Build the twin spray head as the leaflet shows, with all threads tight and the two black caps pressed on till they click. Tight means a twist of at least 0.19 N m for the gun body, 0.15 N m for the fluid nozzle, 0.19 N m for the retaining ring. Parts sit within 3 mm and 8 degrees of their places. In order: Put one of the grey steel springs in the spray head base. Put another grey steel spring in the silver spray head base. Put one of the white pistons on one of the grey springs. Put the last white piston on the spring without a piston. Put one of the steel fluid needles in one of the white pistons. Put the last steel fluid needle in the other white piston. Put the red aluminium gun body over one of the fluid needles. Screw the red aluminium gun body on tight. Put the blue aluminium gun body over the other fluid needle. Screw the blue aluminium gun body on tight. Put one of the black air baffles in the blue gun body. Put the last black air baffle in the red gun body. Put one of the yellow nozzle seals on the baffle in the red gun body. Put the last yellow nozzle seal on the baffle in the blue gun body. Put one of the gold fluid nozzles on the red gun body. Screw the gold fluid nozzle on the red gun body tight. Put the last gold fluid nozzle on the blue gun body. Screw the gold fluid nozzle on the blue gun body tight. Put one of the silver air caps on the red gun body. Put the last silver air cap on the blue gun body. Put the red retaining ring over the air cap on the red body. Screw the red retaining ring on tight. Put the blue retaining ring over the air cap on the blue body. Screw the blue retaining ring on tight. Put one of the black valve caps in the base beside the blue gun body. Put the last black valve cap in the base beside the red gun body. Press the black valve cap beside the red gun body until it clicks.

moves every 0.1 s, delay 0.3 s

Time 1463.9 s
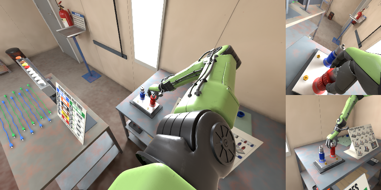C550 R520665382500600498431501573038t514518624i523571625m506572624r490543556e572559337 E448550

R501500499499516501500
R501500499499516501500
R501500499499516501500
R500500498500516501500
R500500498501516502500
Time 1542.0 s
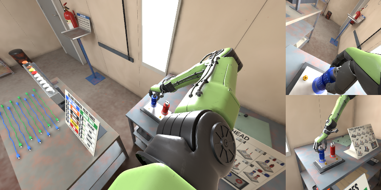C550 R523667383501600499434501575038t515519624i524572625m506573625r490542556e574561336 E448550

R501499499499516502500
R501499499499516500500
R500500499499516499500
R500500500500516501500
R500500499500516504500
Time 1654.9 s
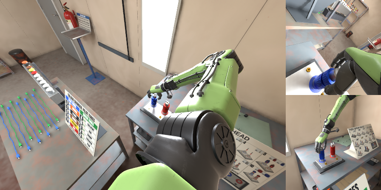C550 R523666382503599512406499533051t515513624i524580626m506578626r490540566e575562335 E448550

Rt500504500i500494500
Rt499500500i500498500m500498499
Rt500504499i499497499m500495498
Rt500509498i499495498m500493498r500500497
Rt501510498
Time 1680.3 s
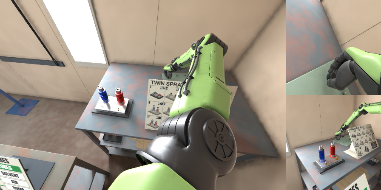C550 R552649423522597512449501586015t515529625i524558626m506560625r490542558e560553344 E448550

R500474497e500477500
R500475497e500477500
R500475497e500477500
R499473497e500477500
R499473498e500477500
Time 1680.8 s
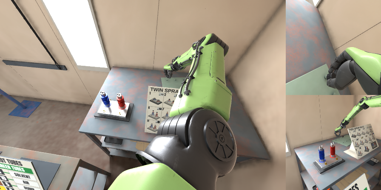C550 R552648424521597513449500586015t515529625i524558626m506560625r490542558e561553343 E448550

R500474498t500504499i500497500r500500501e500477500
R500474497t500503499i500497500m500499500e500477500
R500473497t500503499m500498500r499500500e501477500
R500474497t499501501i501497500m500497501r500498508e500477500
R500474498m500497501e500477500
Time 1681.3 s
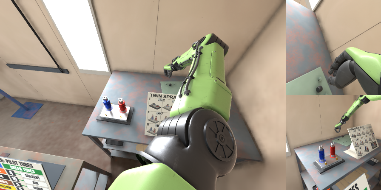C550 R552649424521597512449500586004t516536623i523555625m506556624r490542558e561553343 E448550

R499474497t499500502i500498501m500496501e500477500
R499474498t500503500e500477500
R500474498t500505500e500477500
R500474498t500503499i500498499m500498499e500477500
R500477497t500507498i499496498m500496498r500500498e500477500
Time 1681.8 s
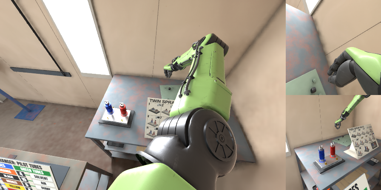C550 R552649424521597512449500586000t515538624i524551625m506553625r490540566e561553343 E448550

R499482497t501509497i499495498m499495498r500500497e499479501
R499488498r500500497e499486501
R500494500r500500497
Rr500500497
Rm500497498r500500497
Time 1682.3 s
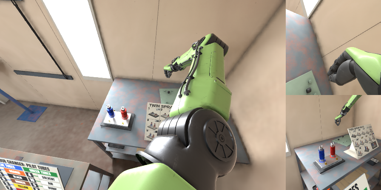C550 R552650423522597512449500586000t515541624i524550625m506550625r490540564e560553343 E448550

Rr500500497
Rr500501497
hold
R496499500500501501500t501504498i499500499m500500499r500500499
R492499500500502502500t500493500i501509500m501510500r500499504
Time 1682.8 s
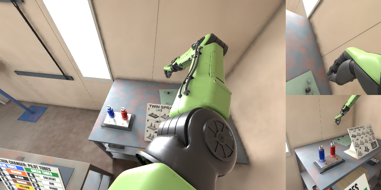C550 R552650423522597512449501586000t515542624i524550625m506549625r490540560e560553343 E448550

R487500499500504503500t500484500i501515501m500516500r500499506
R482500499501505504500t500482501i500517501m500518501r500499506
R478500498501506506500i499512500r500500505
R475500498501507507500
R474499498501508507500
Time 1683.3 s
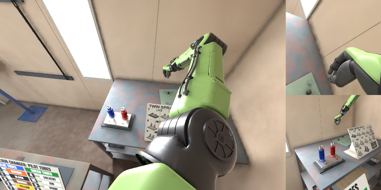C550 R549650423520597512452499588007t515536624i524558625m506558625r490540561e559552344 E448550

R473499497500508507500
R472499495500508508500
R473499495500508508500
R474498495501508508500
R475499494501507507500
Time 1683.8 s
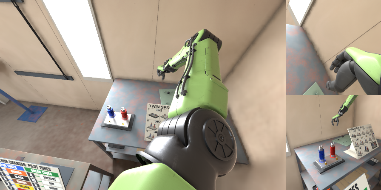C550 R537650422510599511464493593031t515523624i523569625m506570626r490540566e554550346 E448550

R476499493500506507500
R479499493500506507500
R484498495500505506500
R489498497500504504500
R494499498
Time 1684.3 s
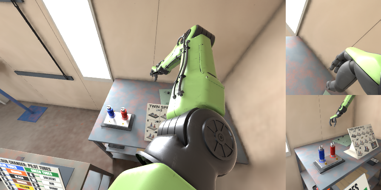C550 R523649419498599511478488597031t515523624i523570625m506570626r490540566e548547348 E448550

hold
hold
hold
B500500493
R499499500 B500500479
R501499500 B500500460
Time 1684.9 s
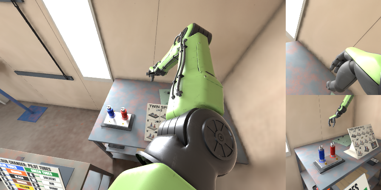C550 R518649418492599512484487598031t515523624i523570625m506570626r490540566e546546348 E448550

B500500445
R504499499 B500500437
R503499499 B500500436
B500500442
R498499499 B500500456
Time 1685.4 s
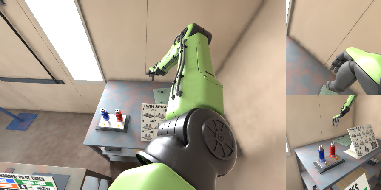C550 R518649418493599512484487598031t515523624i523570625m506570626r490540566e550546347 E448550

B500500474
R497500500 B504500491
R496500500 B515500500
B529500502
B536500501
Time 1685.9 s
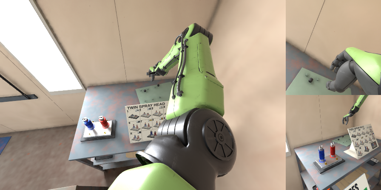C550 R518649418492599512484487598031t515523624i523570625m506570626r490540566e546546348 E448550

B532500500
B519500500
hold
hold
hold
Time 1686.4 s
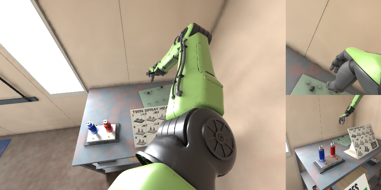C551 R518649417492599512484487598031t515523624i523570625m506570626r490540566e547546347 E448550

hold
hold
hold
hold
hold
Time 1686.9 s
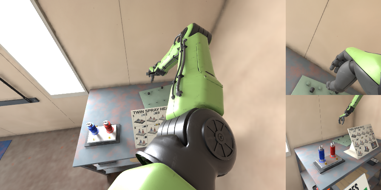C550 R517649418492599512484487598031t515523624i523570625m506570626r490540566e545546350 E448550

hold
hold
R498501501500500500500
R499505501e500504500
R500509500e500510500
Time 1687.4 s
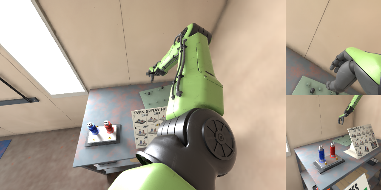C550 R517649418492599512484487598031t515523624i523570625m506570626r490540566e545546349 E448550

R501515499e500515500
R500519500e499519500
R500525500e496523501
R499529501e492525502
R500528500e494525502
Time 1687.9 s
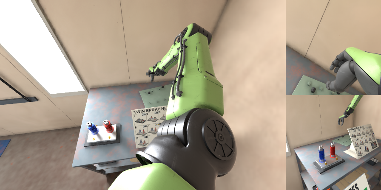C550 R517649418492599512484487598031t515523624i523570625m506570626r490540566e546546348 E448550

R500526500e496524501
R500524499e499523500
R500525500e498523501
R500525500e499523500
R500524501e499523500
